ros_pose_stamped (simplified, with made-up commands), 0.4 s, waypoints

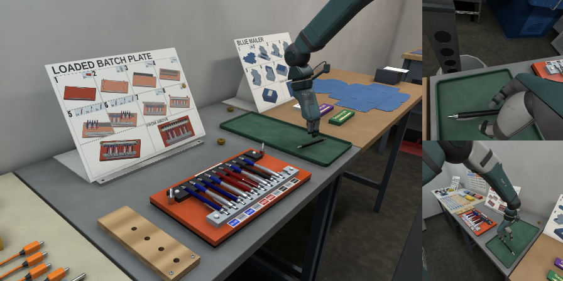R -27 -468 56, -46 -4 -89, 67 64 -37, 15, tips 15 26 124, 15 68 126, 6 44 74. Base. Camera 930 -78 460, -69 -58 -42, -66 75 5
pose: {position: {x: -0.0275, y: -0.4680, z: 0.0563}, orientation: {x: -0.409, y: -0.881, z: 0.117, w: 0.205}}
gripper: {position: 0.0146}
thumb: {thumb_x: 0.0147, thumb_y: 0.0260, thumb_z: 0.1243}
index: {index_x: 0.0153, index_y: 0.0676, index_z: 0.1257}
middle: {middle_x: 0.0062, middle_y: 0.0437, middle_z: 0.0741}
base: {forward: 0.0000, left: 0.0000, turn_left: 0.000}

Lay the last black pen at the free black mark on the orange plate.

pose: {position: {x: -0.0305, y: -0.4723, z: 0.0550}, orientation: {x: -0.598, y: -0.742, z: 0.177, w: 0.246}}
gripper: {position: 0.0148}
thumb: {thumb_x: 0.0149, thumb_y: 0.0259, thumb_z: 0.1243}
index: {index_x: 0.0152, index_y: 0.0679, index_z: 0.1257}
middle: {middle_x: 0.0061, middle_y: 0.0436, middle_z: 0.0742}
